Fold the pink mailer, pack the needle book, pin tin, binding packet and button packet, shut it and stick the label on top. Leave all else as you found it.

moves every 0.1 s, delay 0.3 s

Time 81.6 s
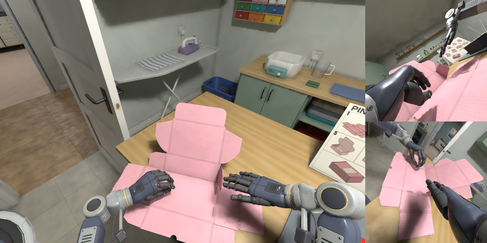C540 R552635311496600504423494563029t556604574i527644597m504653602r483645598l460623585e564636241 L483646332570562535445578472005t515462624i521443625m504441625r488442621l472440609e452637238 E514540

R482491513499496498500 L464498517499504500500t500501500m500501500
R482491512499495499500 L464498518499504500500
R483492511499496499500 L465499519500504501500
R486494508499497499500 L474501524500505501500
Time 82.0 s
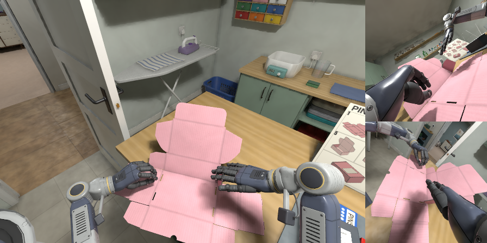C540 R544630317498600501419498558029t556604574i527644597m504653602r483645598l460623585e567634250 L467646340572562531443578475004t515461624i521443625m504442625r488442621l472440609e457638260 E514540

R491495506500498499500 L484503529500506501500e477486539
R496497503 L494505534500507502500e473484535
L500507538499507503500
L506507538499507503500
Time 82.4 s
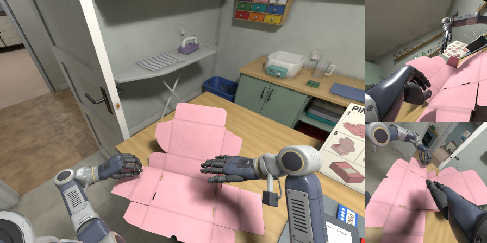C540 R538628321500600499416500554029t556604574i527644597m504653602r483645598l460623585e569631257 L456646349574562526442579479005t515463624i521443625m504443625r488442621l473440609e451632281 E514540

L510508533500506502500
L519510522
L527511512500501501500
L526510505
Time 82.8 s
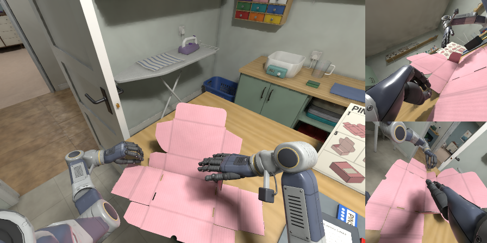C540 R538628322500600500416500554029t556604574i527644597m504653602r483645598l460623585e569631257 L457650366575564517438577485005t515463624i521443625m504443625r488442621l472440609e441622298 E514540

L520507502
L511504500
hold
L501499499
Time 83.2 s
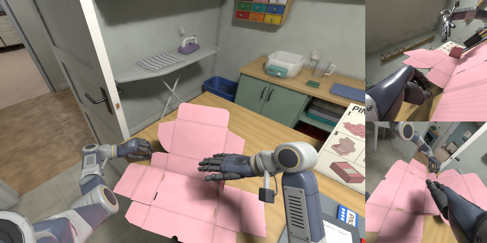C540 R538628321500600500416500554029t556604574i527644597m504653602r483645598l460623585e568631257 L467655371575565515436576487005t515463624i521444625m504443625r488442621l472440609e443620300 E514540

hold
hold
hold
R501499498
R501499497 L501498499
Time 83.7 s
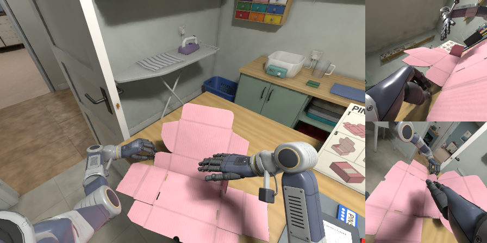C540 R538628321500600500416500554029t556604574i527644597m504653602r483645598l460623585e568631257 L468655371575565515436576486005t515463624i521443625m504443625r488442621l473440609e444621300 E514540

hold
hold
hold
hold
Rt503498501i500498502
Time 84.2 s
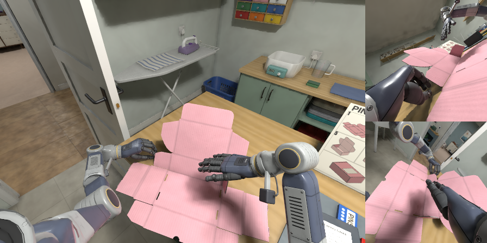C540 R538627321500600500416500554029t556604574i527644597m504653602r483645598l460623585e568631257 L468655371575565515436576486005t515463624i521443625m504443625r488442621l472440609e444621299 E514540

Rt519481511i498490510m500494506r500498501
Rt521452530i497481518m500480516r502490509l502497504
Rt500424544i495473521m500463521r504476518l505495507
Rt457409540i496473517m500466515r504474518l509488512
Rt445428522i497480510m500474508r503479512l509487512
Ri499489505m500487503r501483507
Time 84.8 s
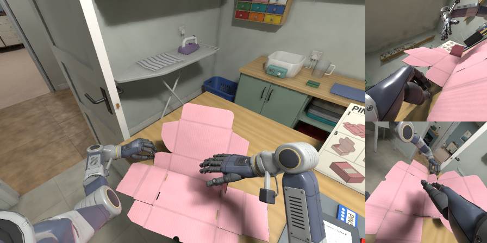C540 R538627321500600500416500554052t576562602i524626613m504633617r484634607l462621588e568631257 L468655371575565515436576486005t515463624i521443625m504443625r488442621l472440609e444621299 E514540

Rt480480497l503494505
hold
Rt493496499
R497500500500499500500t495505501i500499500r500494500l501496502 L501499499499499501500t500501500i500499500m500499500
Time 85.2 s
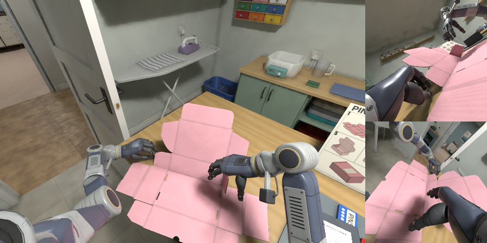C540 R538628321500600500416500554096t523493625i521607624m504608625r487611620l470608600e568631257 L468655371575565515436576486005t515463624i521443625m504443625r488442621l473440609e444621299 E514540

R492502502500498500500t496512503i500497501m500498500 L500498499496498501500
R486504504500497500500t499503501m500496500r500497500l500497501 L500496500493496501500t500503500i500497500m500498500r500498500l500498500
R481506507500495500500t500507500i500490501m500488500r500492500l500495503 L499495501490494502500
R477508508501495500500t500507499i500487501m500488500r500488500l500488504 L499495501488493502500t500504500i500496500m500497500r500496500l500496500
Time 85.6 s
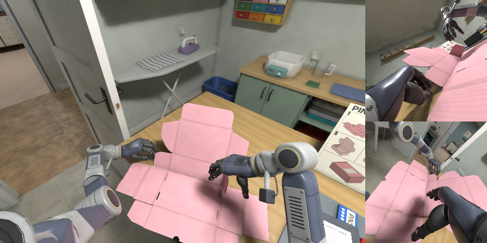C540 R537628321500600500415500553096t516490624i521605624m504606626r487604622l472601604e568630257 L468655372574566515436575484006t515463624i521443625m504442625r488442621l472440609e445621299 E514540

R475509509501495501500t500509499i500489500m500489500r500488500l500489503 L499495502487492503500m500497500
R476513509500496501500t500509500i500491500m500488500r500488500l500490501 L499495502487492503500t500504500i500496500m500496500r500496500l500496500
R479518508500497500500t500512500i500490500m500488500r500488500l500488500 L499495502487492502500
R482523507t500513500i500490500m500488500r500488500l500489500 L499495502486492502500t500504500i500496500m500496500r500496500l500496500
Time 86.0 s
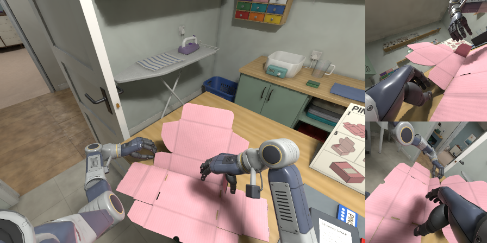C540 R527631325500600500412500547078t515501625i521593626m504595625r487593622l472590609e566629260 L468653372571570510436569467012t515467624i521440625m504440625r488439621l472437609e448624295 E514540

R483526507t500510500i500491500m500488500r500488500l500488500 L499495502486492503500
R486527505t500509500i500489500m500488500r500488500l500488500 L500494502487492503500t500504500i500496500m500496500r500496500l500496500
R492528503t500509500i500487500m500487500r500488500l500495500 L500495502487492503500
R496526501t500510500i500486500m500488500r500490500l500495500 L499495503487493503500t500504500i500496500m500496500r500496500l500496500
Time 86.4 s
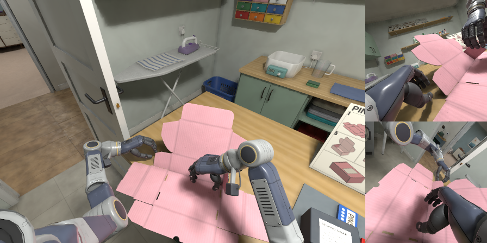C540 R517642330500600499410501544049t515515625i521580626m504579626r487577622l472574609e564630260 L467651374567575502440555442021t515471624i521435625m504435625r488434621l472432609e450626293 E514540

R499520500t500511500i500493500m500494500r500495500 L500495503487493502500
R500512499t500504500i500494500m500496500r500497500 L503497503486493501500t500504500i500496500m500496500r500496500l500496500
R501505498t500505500 L508499503486494499500
Rt500504499i500495499m500497499 L511499504486494498500t500504500i500496500m500496500r500496500l500496500
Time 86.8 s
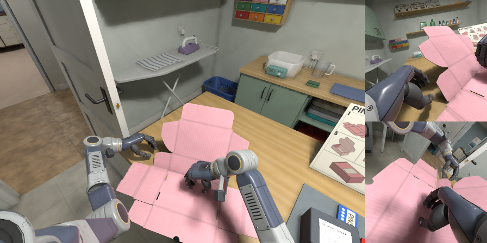C540 R515652331500600499410500544026t515525625i521566626m504565626r487565622l472567609e563632256 L466650375564577495445542428028t515475624i521431625m504431625r488431621l472429609e451626293 E514540

Rt500503499i500499499m500499499 L513501504486494497500
Rt500501500 L514501504486495496500t500504500i500496500m500496500r500496500l500496500
L514501504486495496500
L514501504486494496500t500504500i500497500m500496500r500497500l500497500
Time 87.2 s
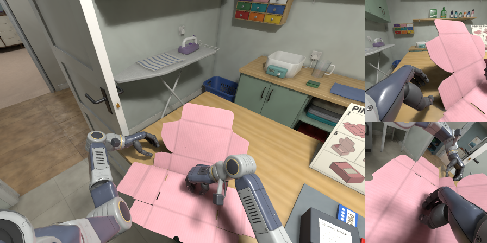C540 R515654331500600500410500544015t515531624i521561626m504562625r487563622l472565609e562632255 L470649377566573485453525415036t515478624i521427625m504427625r487427621l472425609e453625295 E514540

L514501504486494496500m500498500r500498500l500498500
L513501504486495496500t501504500i500497500m500497500r500497500l500497500
L513502504487495497500
L511501503489495497500t501504500i500497500m500497500r500497500l500497500
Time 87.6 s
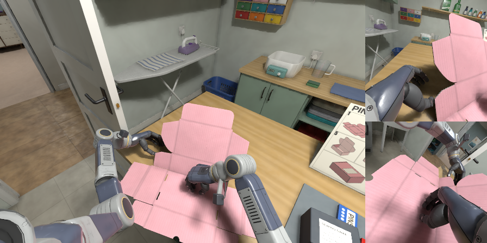C540 R515654331500600500410500544016t515531625i521562625m504562625r487563622l472565609e562632255 L477650379573563474463505407045t514483624i521423625m504423625r487423621l472421609e454623297 E514540

L509500502491496498500
L506501500494498499500t500503501m500499500
hold
Lt500500501
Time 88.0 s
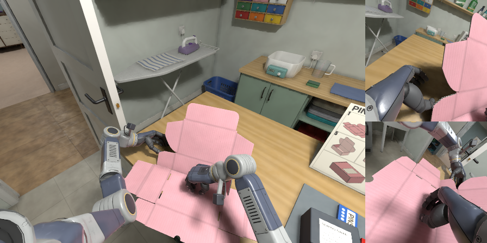C540 R515654331500600500410500544016t515531625i521562625m504562625r487563622l472565609e562632255 L481650381578555469469492405051t515486624i521421625m504420625r487420621l473418609e456622299 E514540

Ll497499500
hold
R500501500 Lt500499499l496499500
R500504500
R501506499 Ll495499500
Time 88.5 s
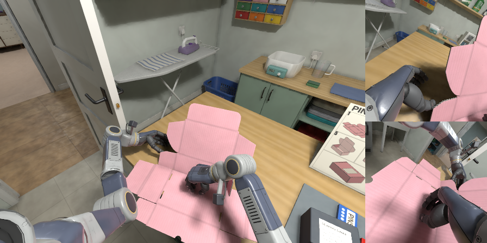C540 R515654331500600500410500544016t515531625i521562625m504562625r487563622l472565609e562632255 L482650381578553469470489405053t515488625i521420625m504420625r487419621l475417609e456622299 E514540

R501506498
R500508499
R500508499
Rt499500500 L501502499l496499501
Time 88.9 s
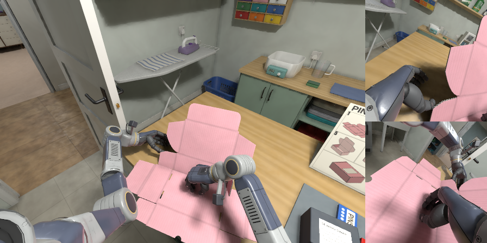C540 R515655332500600500410500544015t515532624i521562625m504562625r487563622l472565609e562632255 L482650382578554469470489405052t514487624i521420625m504420625r487419621l473417609e456622300 E514540

hold
hold
Ll495499500
hold
R500507498
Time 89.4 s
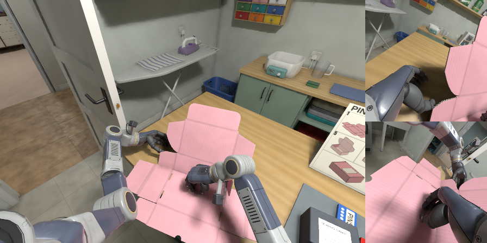C540 R515655332500600500410500544015t515532624i521562625m504562625r487563622l472565609e562632256 L482650382578554469470489405052t514487624i521420625m504420625r487419621l473417610e456622300 E514540

Rt498499500
Lt501500501l495499499
hold
Rt499500500m500501500 L501501498
Rt500504499i500499500m500499500 L501498496l495499500
Rt500509498i500496499 L503497494499501498500l495500500
Rt501513496i500494498m500497499 L505496492498502496500t500500499l495501501
L507496490498503495500
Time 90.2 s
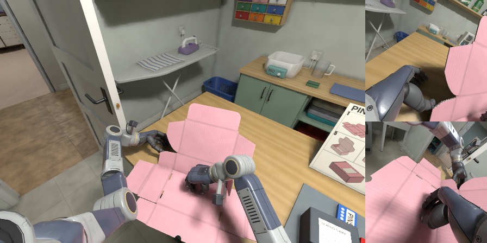C540 R514655332500600500410500544016t515531624i521562625m504563625r487563622l472565609e562632256 L483649381578554469470489405052t515486625i521420625m504420625r487419621l471416609e456622299 E514540

Rt500510497i500498499 L508498489498503493500t500501499l499501501
Rt499491503i500506502m500503502 L505499488497503492500l500502500
R501506498t499489504i501509504 L500498486497501493500l501502500
Rt499488504i501511504m499506503 L496497484497500493500l501502500
